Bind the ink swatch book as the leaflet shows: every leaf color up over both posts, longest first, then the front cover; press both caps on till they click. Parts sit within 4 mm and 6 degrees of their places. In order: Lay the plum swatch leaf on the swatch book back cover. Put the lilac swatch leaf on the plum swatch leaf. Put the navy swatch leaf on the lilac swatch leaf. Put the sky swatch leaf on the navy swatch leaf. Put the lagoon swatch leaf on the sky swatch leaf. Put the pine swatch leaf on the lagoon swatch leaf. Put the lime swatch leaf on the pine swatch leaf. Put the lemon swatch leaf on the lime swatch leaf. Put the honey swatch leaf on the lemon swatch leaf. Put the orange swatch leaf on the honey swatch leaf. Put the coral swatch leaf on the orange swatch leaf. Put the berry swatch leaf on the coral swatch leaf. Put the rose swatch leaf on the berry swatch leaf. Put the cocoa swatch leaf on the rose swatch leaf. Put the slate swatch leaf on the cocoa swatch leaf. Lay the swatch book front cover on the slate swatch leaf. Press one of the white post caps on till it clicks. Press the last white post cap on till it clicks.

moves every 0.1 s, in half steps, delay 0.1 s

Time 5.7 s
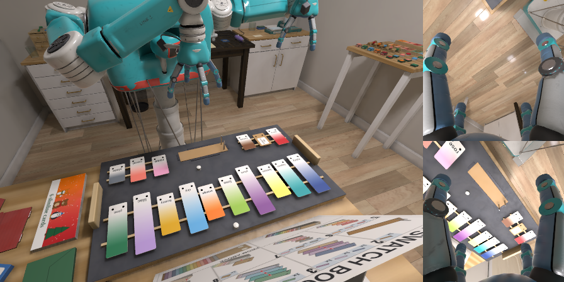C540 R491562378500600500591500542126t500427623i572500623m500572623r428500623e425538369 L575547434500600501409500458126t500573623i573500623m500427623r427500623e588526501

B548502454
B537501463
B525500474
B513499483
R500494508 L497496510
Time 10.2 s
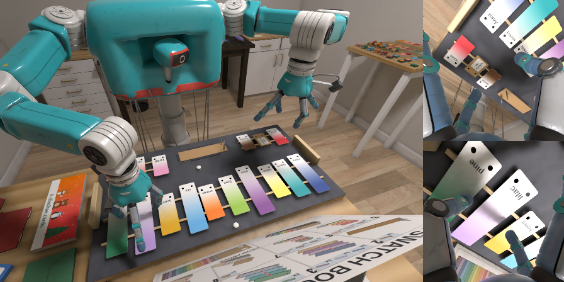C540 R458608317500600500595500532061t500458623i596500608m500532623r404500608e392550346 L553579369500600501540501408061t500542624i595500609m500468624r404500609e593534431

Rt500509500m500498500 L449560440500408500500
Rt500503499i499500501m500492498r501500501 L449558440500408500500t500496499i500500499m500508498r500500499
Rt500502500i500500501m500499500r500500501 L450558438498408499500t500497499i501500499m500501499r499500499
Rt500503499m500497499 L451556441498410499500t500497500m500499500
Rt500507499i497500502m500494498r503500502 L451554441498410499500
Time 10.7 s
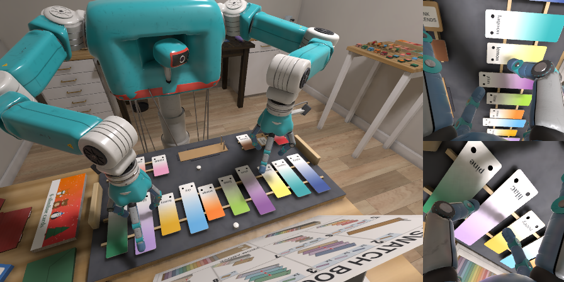C540 R458608317500600500595500532046t500467623i597500608m500527623r403500608e392550346 L539596353500600500595501469045t500532623i594500610m500473623r406500610e581545415

Rt500501500i499500500m500502500r501500500 L458548447498420499500t500498500
Rt500501501i502500498m500504501r498500498 L465540458498436499500r498500498
Ri502500498r498500498 L475528471500456500500i502500498
L486518485500472500500
Ri502500498r498500498 L494508494498486499500
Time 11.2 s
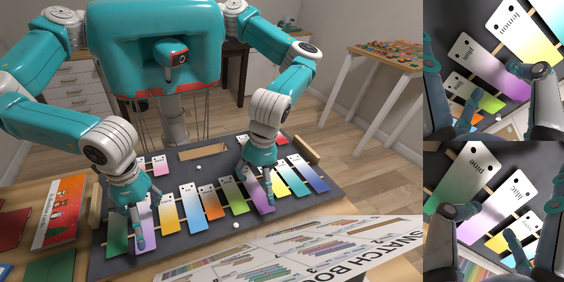C540 R458608317500600500595500532044t500471623i592500612m500528623r408500612e392550346 L530607341500600500596500527044t500529623i595500610m500471623r405500610e567552404

Ri502500498r498500498 L498500499
Ri502500498r498500498
Ri502500498r498500498 L499496502500500500500
hold
Ri504500497r496500497
R499496502 L497496503
R499494502 L497494503
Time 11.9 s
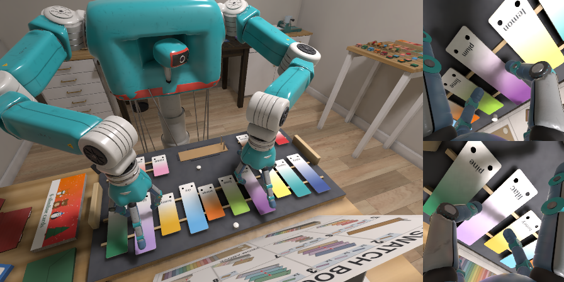C540 R458608317500600500595500532044t500471623i590500614m500529623r410500614e392550346 L530608340500600500595500531044t500529623i595500610m500471623r406500610e566553403

Ri503500497r497500497
Ri503500497r497500497
Ri503500497r497500497
hold
R499502502 L501500503
R499512502 L502510501
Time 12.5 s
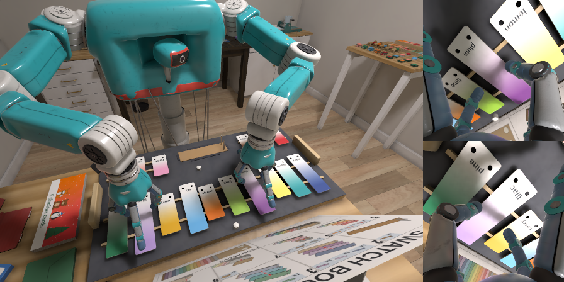C540 R458608317500600500595500532044t500471623i593500611m500529623r407500611e392550345 L530608340500600500595500531044t500529623i595500610m500471623r406500610e566553403

R499520502 L502520501
R500522500 L500522500500498500500
R500518500 L499516502
R499510502 L499508502
L499502502
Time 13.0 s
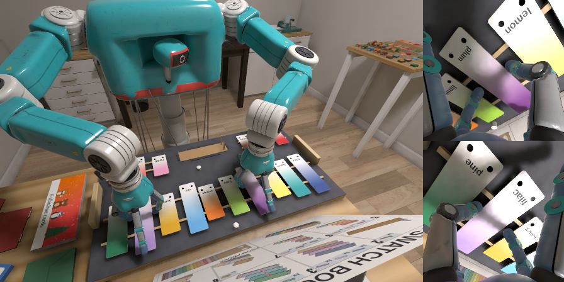C540 R459613317500600500595500532044t500471623i593500611m500529623r407500611e393553346 L530613340500600500595500532044t500529623i595500610m500471623r406500610e565555404

hold
hold
Lt500498500m500503500
Lt500489500m500511500
Lt500497499i501500499m500504499r499500499
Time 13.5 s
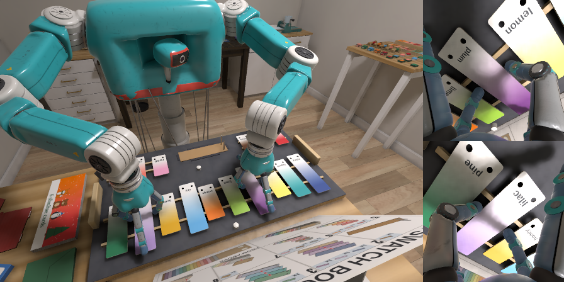C540 R458614317500600500595500532044t500471623i593500611m500529623r407500611e393553346 L530613340500600500595500532042t500528623i595500610m500472623r406500610e565555404

Lt500494498i499500500m500509497r501500500
Lt500493498i498500502m500511496r502500502
Lt500493498i497500502m500511496r503500502
Lt500493497i497500502m500511496r503500502
Lt500492497i496500503m500512495r504500503
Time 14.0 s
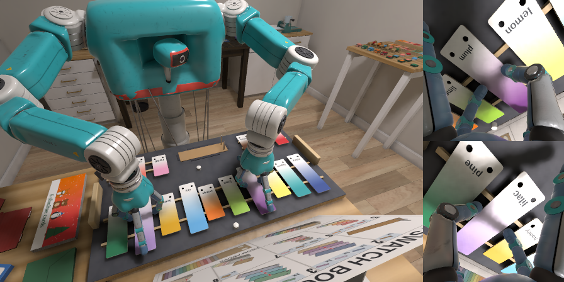C540 R458613317500600500595500532044t500471623i593500611m500529623r407500611e393553346 L530613340500600500595500532030t500522623i591500613m500478622r410500613e565555404

L499494502t500491497i494500504m500513495r506500504
L501486503
L499474502500502500500i494500504r505500503
L489452515500516500500i494500503r505500503
L474430536500536500500r505500503
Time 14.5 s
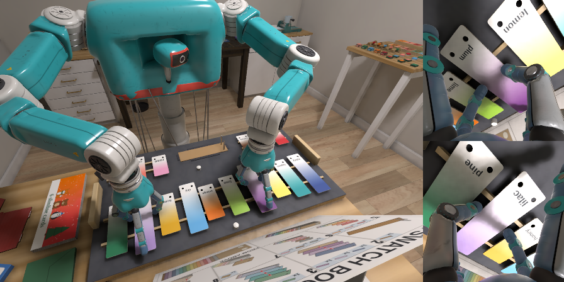C540 R458614317500600500595500532044t500471623i593500611m500529623r407500611e393553346 L529608341500600500596500528030t500522623i582500619m500479623r417500618e566553404

L456440560500564500500
L442466578500586500500i496500502r503500502
L435488589500596500500
L434496593502598501500
L434498591502596501500i498500501r500500499
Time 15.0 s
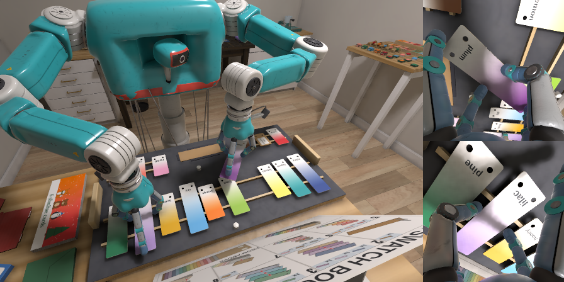C540 R458614317500600500595500532044t500471623i593500611m500529623r407500611e393553346 L516600359500600499592500462030t500522623i577500621m500479623r421500621e571549406

L435496589502596501500
L442500580500586500500
L453504565500570500500r503500501
L465508546500548500500
L479510529502528501500
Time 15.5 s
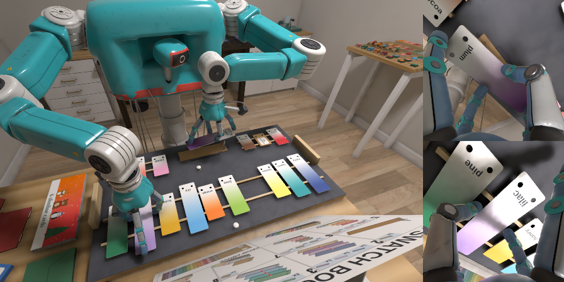C540 R458613317500600500595500532044t500471623i593500611m500529623r407500611e393553346 L502601379500600500540500408030t500522623i576500622m500479623r423500621e569550405

L489506515502514501500
hold
hold
hold
L495496494
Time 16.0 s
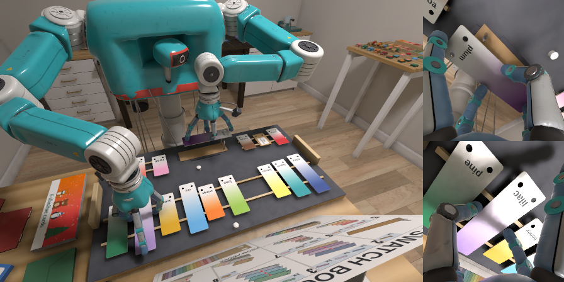C540 R458614317500600500595500532044t500471623i593500611m500529623r407500611e393553346 L499602382500600500531500405030t500522623i576500622m500479623r424500621e568551405

L488496486500498500500
L486498483
L488500484500498500500
L493502489
L495504496
